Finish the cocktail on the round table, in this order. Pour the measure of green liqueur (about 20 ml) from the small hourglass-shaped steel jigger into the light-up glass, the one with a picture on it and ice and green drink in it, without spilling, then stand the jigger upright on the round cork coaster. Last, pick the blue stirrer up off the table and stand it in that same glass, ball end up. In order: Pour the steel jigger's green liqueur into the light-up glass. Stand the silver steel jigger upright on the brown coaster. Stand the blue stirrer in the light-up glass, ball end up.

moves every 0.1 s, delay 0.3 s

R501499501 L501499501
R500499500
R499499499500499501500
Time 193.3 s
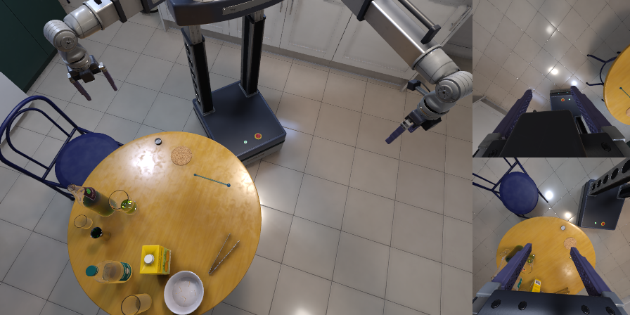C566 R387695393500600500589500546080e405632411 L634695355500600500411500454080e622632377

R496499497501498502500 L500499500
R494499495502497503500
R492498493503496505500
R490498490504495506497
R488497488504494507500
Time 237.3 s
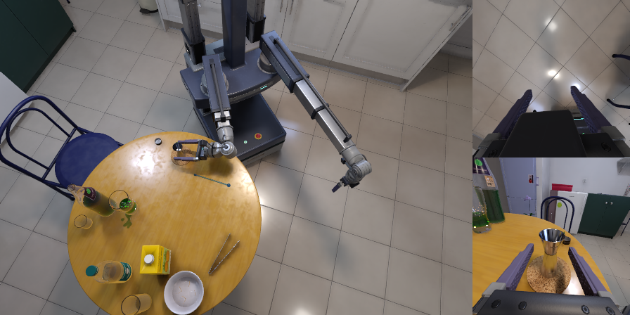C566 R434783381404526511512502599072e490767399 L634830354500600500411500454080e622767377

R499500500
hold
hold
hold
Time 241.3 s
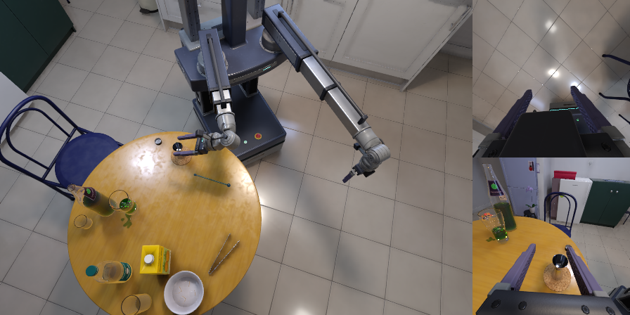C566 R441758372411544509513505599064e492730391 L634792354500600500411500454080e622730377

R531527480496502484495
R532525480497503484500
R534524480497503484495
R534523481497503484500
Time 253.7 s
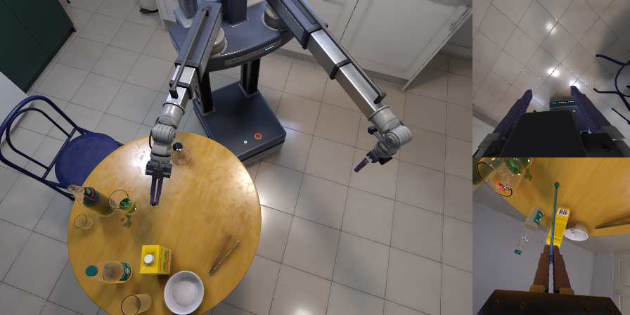C566 R430734307480560422597523492005e449696380 L634759354500600500411500454080e622696377

R470480509488509496500
R471482510489508496500
R472483512490508496500
R474485512491507497500
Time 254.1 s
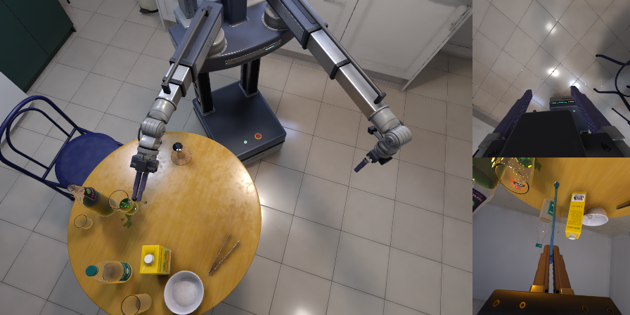C566 R417726308473547416596513476005e441696385 L634759354500600500411500454080e622696377

R475487513493506498500
R477488512494506499500
R479490513495505499500
R481492512496505499500
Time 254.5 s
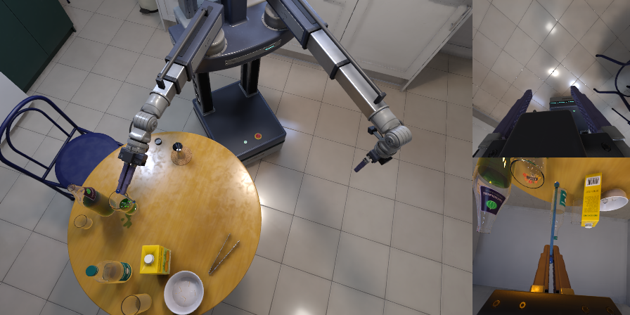C566 R406720312467537413594503465005e436696390 L634759354500600500411500454080e622696377

R482495512497504499500
R485497511498504500500
R487498511499503500500
R489499510500503500500
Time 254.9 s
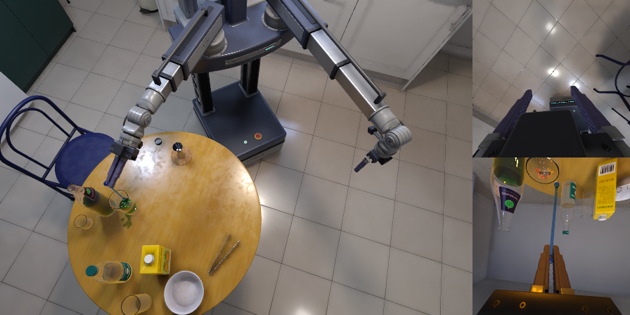C566 R397716317461532413591499459005e432696394 L634759354500600500411500454080e622696377

R491499508
R493499506
R495499504500501500500
R497499503
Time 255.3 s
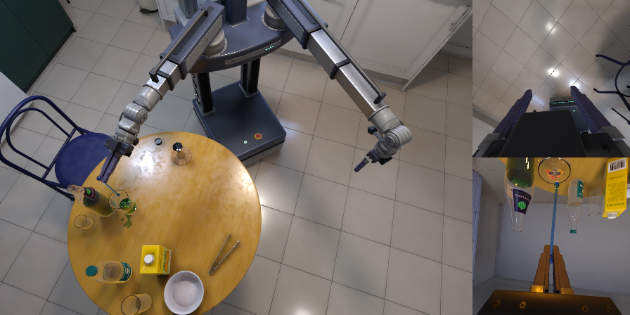C566 R391716321457531415589497455005e429696397 L634759355500600500411500454080e622696377

hold
hold
hold
R500500501 L500501500
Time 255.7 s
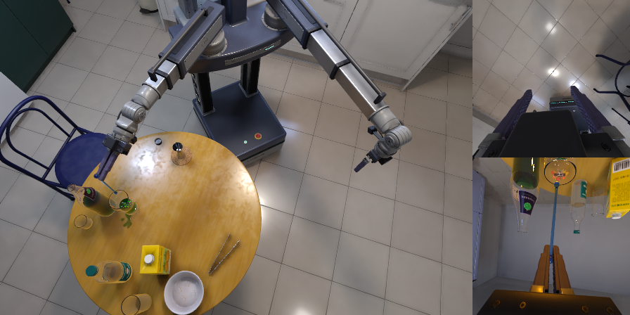C566 R389716323456531416588497453005e428696398 L634759355500600500411500454080e622696377

R500506501e500507500 L500506500e500507500
R500514501e500515500 L500515500e500515500
R501522500e500522499 L500523501e500522500
R501528500e500525499 L500529501e500525500
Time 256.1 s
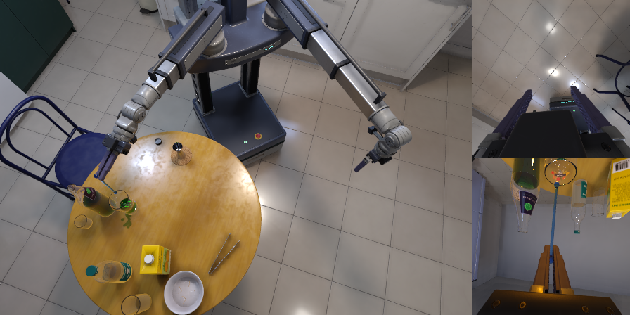C566 R389716323456531416588497453005e428696398 L634759354500600500411500454080e622696377

R501529500e500525498 L501530501e500525500
R500528501e499524499 L501530500e500524500
R500527501e500524499 L501530500e500524500
R500526501e500524500 L500530500e500524500
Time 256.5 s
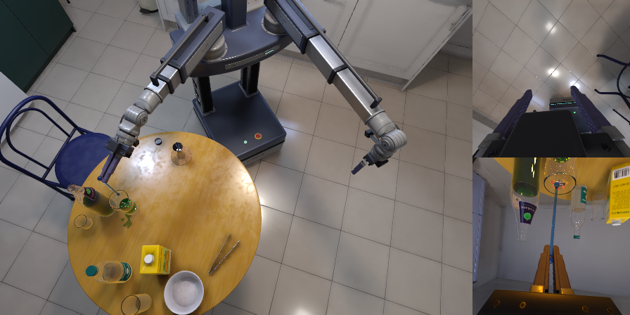C566 R389724323456531416588497453005e428704398 L633767355500600500411500454080e622704377

R500525500e500524499 L500530501e500524500
R501523500e500524500 L500527501e500524500
R501517500e501523501 L500522501e500523500
R501509501e501514501 L500513500e500514500
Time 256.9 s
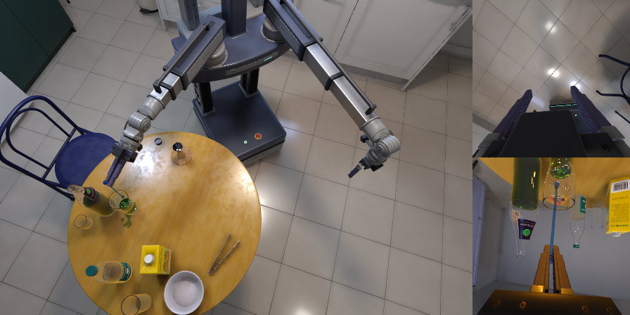C566 R389734323456532416588497453005e428714398 L634777354500600500411500454080e622714377

hold
R500498501
hold
hold
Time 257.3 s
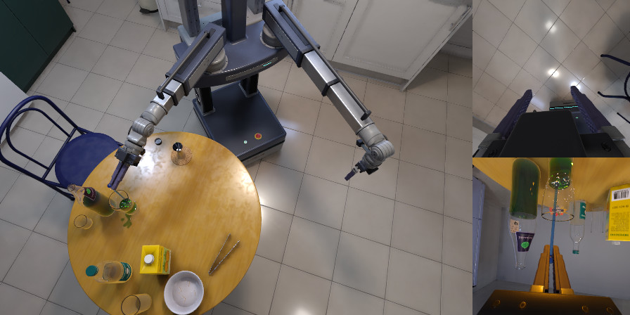C566 R389742323456531415588497453005e428723398 L634785355500600500411500454080e622723377

hold
hold
hold
L501500501
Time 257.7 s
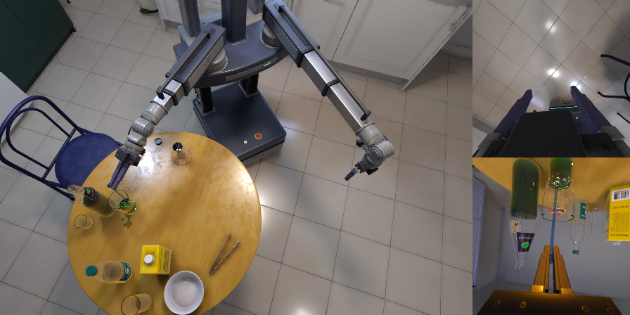C566 R389742323456531416588497453005e428722398 L633785354500600500411500454080e622722377

R500500500 L501501501
R500501500
R500502501 L500502500
R501501501 L500502500
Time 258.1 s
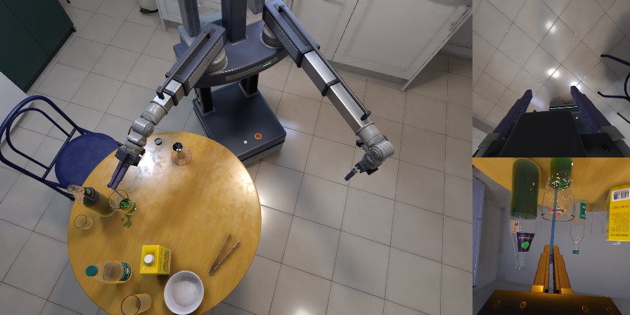C566 R389742323456531416588497453005e428722398 L634785354500600500411500454080e622722377

R501502501 L500503500
R501502500 L500503500
R500503500 L500503501
R500503500 L500503501
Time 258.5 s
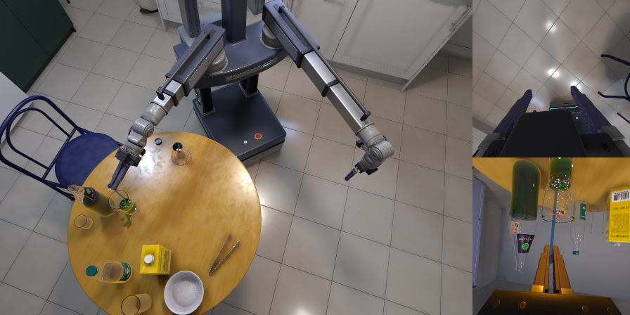C566 R389743323456531416588497453005e428723398 L634786354500600500411500454080e622723377

R500503501 L501503501
R500503501 L501504500
R500504501 L500504500
R500504500 L500505500
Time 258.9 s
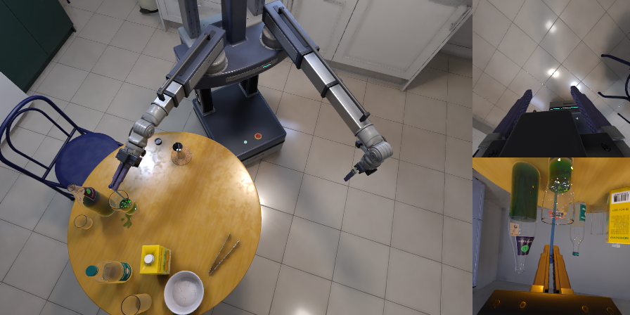C566 R389744323456531416588497453005e428725398 L633788355500600500411500454080e622725377

R501504500 L500505500
R501504501 L501505501
R501504501 L500505501
R500504501 L500505501
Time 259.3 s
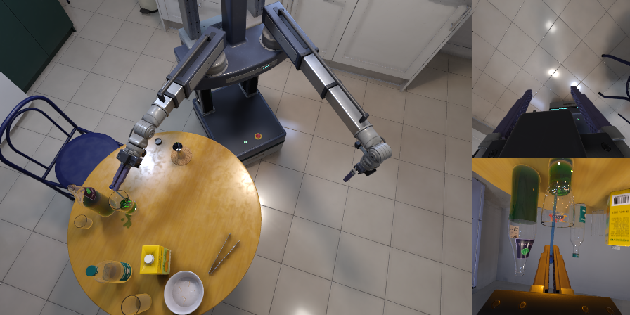C566 R389746323456531416588497453005e428727398 L634790354500600500411500454080e622727377

R500505500 L500505500
R500505500 L501505500
R500505500 L500505500
R501504501 L500505501
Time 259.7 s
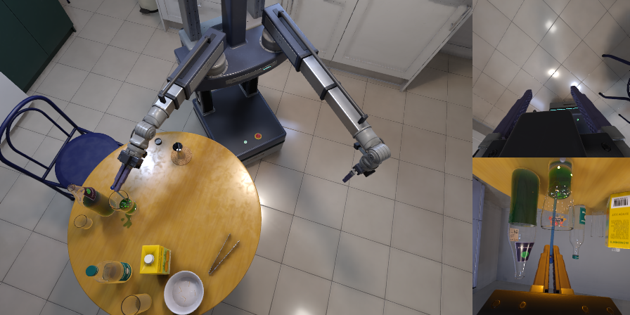C566 R389749323456531415588497453005e428729398 L634792355500600500411500454080e622729377

R501504501 L500505501
R500504501 L501504500
R500504500 L501504500
R500504500 L500504500
